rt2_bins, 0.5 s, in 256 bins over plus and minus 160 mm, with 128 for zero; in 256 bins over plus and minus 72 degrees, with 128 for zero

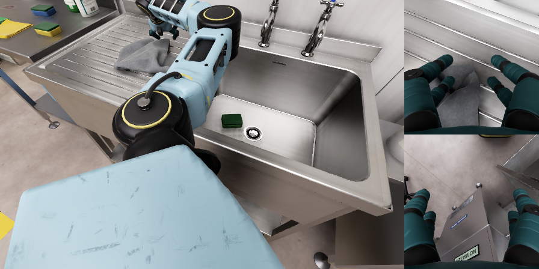R 418 -242 1033, 0 0 -100, 0 100 0, 112, tips 19 -66 131, 19 66 131, -19 66 131, -19 -66 131. L 208 875 945, 26 65 -72, 93 -36 0, 52, tips 19 34 131, 19 -33 131, -19 -34 131, -19 33 131. Camera 78 71 1300, 20 56 -80, 94 -34 0

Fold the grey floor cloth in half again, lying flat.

0 128 128 128 128 128 128 0 128 128 128 128 128 128 128 128 128 128 128 128 129 128 122 128 128 128 141 128 128 128 128 128 128 128 128 128 128 128 128
